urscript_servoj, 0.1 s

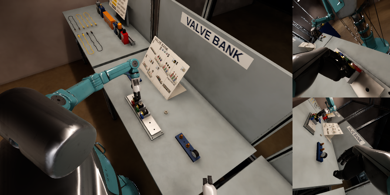R joints 7 28 8 111 71 -63 -60, 481 -260 172, 50 18 -85, 45 78 44, 30, tips 15 24 125, 24 69 125, 6 69 125. L joints 51 44 -33 50 90 -101 -107, 460 394 104, -1 -5 -100, 21 98 -5, 14, tips 21 -32 124, 25 -63 125, 4 -59 125. Torso joints 409. Base. Camera 182 -229 977, 30 53 -79, 87 -49 0
servoj([0.1204, 0.4939, 0.1438, 1.9394, 1.2401, -1.0986, -1.0388]) # right
rq_move(176) # right
set_thumb([0.015, 0.024, 0.125]) # right
set_index([0.024, 0.069, 0.125]) # right
set_middle([0.006, 0.069, 0.125]) # right
servoj([0.8863, 0.7668, -0.5724, 0.8739, 1.5734, -1.7661, -1.8745]) # left
rq_move(218) # left
set_thumb([0.021, -0.032, 0.124]) # left
set_index([0.025, -0.063, 0.125]) # left
set_middle([0.004, -0.059, 0.125]) # left
set_torso([0.409])
set_base([0.000, 0.000, 0.0000])

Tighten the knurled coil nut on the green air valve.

servoj([0.1207, 0.4939, 0.1438, 1.9383, 1.2405, -1.0985, -1.0395]) # right
rq_move(175) # right
set_thumb([0.015, 0.024, 0.124]) # right
set_index([0.024, 0.069, 0.126]) # right
servoj([0.8248, 0.8015, -0.5311, 0.9620, 1.5959, -1.7045, -1.7568]) # left
rq_move(221) # left
set_thumb([0.020, -0.032, 0.124]) # left
set_index([0.025, -0.064, 0.125]) # left
set_middle([0.004, -0.060, 0.125]) # left
set_base([0.000, 0.000, 0.0001])
